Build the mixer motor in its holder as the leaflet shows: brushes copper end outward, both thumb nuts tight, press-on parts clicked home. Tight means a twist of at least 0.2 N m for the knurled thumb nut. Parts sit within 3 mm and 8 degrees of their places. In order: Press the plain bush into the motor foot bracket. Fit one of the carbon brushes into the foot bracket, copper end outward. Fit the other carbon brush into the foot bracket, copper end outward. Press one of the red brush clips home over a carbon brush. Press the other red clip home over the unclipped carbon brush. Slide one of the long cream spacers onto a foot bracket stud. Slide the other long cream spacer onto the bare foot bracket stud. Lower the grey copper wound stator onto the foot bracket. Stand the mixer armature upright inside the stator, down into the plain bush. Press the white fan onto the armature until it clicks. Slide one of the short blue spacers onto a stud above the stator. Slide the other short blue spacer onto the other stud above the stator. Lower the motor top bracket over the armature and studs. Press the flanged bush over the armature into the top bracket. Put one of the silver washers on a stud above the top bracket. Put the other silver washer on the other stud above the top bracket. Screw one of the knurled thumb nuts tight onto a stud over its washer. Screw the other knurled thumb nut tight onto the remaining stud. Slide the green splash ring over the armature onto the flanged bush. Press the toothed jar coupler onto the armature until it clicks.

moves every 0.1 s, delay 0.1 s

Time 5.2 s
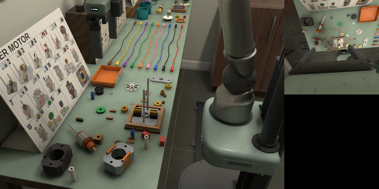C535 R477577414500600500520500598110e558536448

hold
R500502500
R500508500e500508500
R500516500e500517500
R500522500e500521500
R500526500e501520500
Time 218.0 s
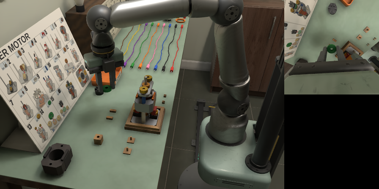C535 R472621433500600500589500545031e561561450

R537467489500524500500
R538471489500525499500
R539478487500526499500
R539484488500525500500
R530495491500519500500
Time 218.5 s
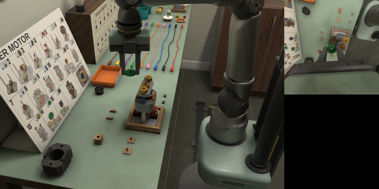C535 R493604427500600500600500500031e578558455

R518505495500512500500
R508506497500506499500
R502502499
hold
hold
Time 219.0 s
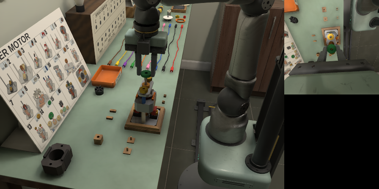C535 R503604424500600501598500479031e585558459

R500501500
R500503500
R500505500
R500508500
R500513500
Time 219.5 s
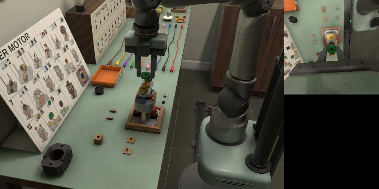C535 R503605424500600501598500479031e585558459

R500516500
R500514500
R500509500
hold
hold
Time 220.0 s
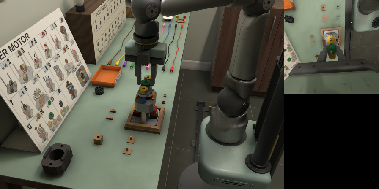C535 R503612424500600501598500479031e586558459

R500501500500500500515
R500501500500500500507
R500500500
hold
hold
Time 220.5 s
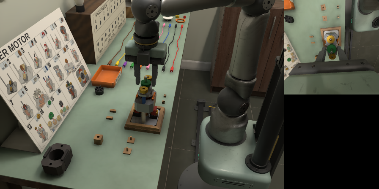C535 R503612424500600500598500479038e586558459

hold
R499487500
R496475503500500500504
R483475516
R469484528500500500505
R461502535
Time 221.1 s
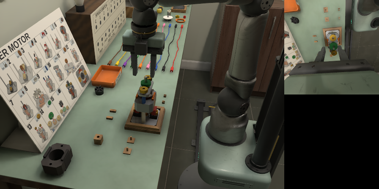C535 R499604427500600500598500479042e583558458

R460518537500499500503
R460528536
R462533534
R463536533
R465538532e467509493
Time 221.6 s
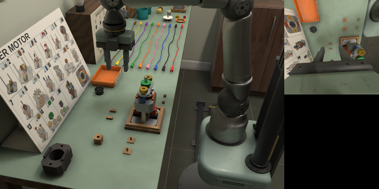C535 R477613446501600500598500480048e567560454

R467540531
R469539527
R477533521
R487525512
R495513505
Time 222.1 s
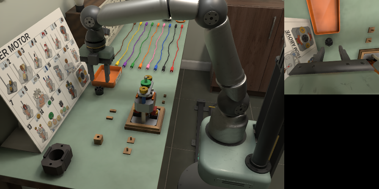C535 R460634462501600500598499480048e549565451

R498504501
hold
hold
R500512500
R500523500
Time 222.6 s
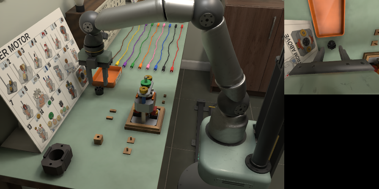C535 R459638463500600500598500480048e547566451

R500523500
R500517500
R500509500
hold
hold
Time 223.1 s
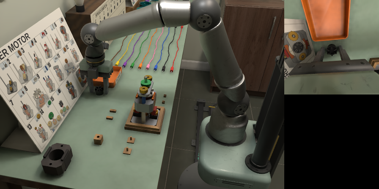C535 R459647463500600500598500480048e545567451

R500500500500500500460
R500500500500500500460
R500500500500500500460
R500500500500500500490
R500500500500500500490
R500500500500500500490
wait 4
R502487498
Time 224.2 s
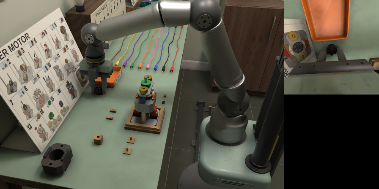C535 R459647463500600500598500480033e545567451

R506474495
R515463487
R523458478
R530456473
R533459470
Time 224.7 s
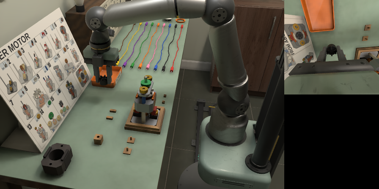C535 R467629456500600500598500480033e555563451

R535462468
R536465467
R537467466
R538469466
R538472465500501499500
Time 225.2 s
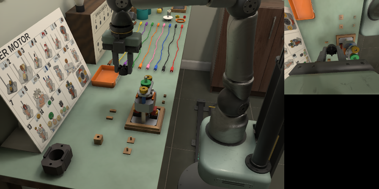C535 R487609438499600500598501480033e574558455

R538478465
R529491473
R519503484499500500500
R508505492
hold
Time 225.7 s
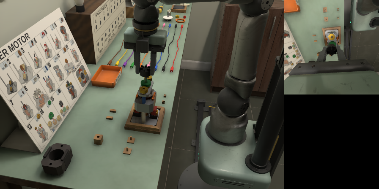C535 R503603425500600500598500479033e585558459

hold
R500500500
hold
R500502500501500500500
R500503501
R500505500
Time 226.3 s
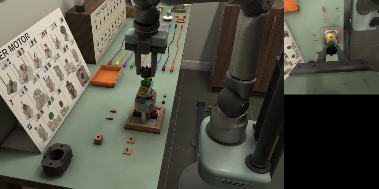C535 R503604424500600501598500479033e585558459

R500507500
R500509500
R500508500
R500507500
R500507500
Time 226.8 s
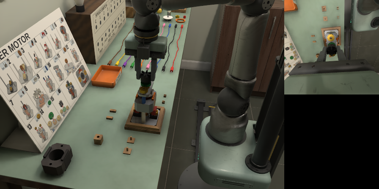C535 R503608424500600501598500479033e585558459

R500505500
hold
hold
R499502500
R499501500500500500514
R500500500500500500508
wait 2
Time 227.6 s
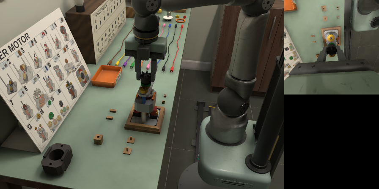C535 R503608424500600500598500479033e585558459

hold
hold
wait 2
R500486500
R501471500
R508462502
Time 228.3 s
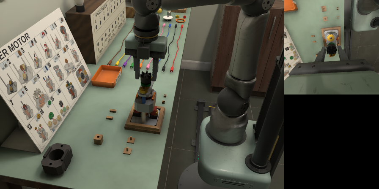C535 R503605424500600501598500479041e585558459

R515459505
R516462506
R513471505
R507485502
R502496501
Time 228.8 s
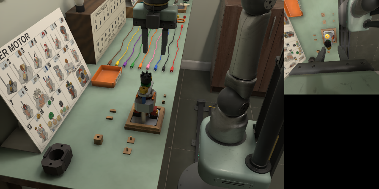C535 R509585426500600500598500479041e587558460

hold
hold
hold
hold
hold
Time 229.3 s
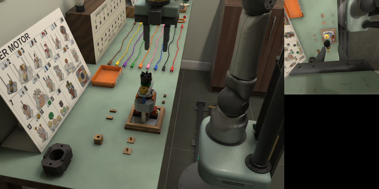C535 R510584427500600501598500479041e587558460

hold
hold
hold
hold
hold
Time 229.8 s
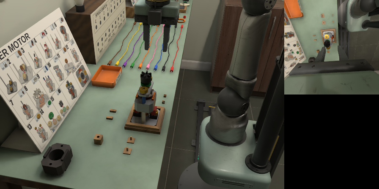C535 R510584427500600501598500479041e587558460

done
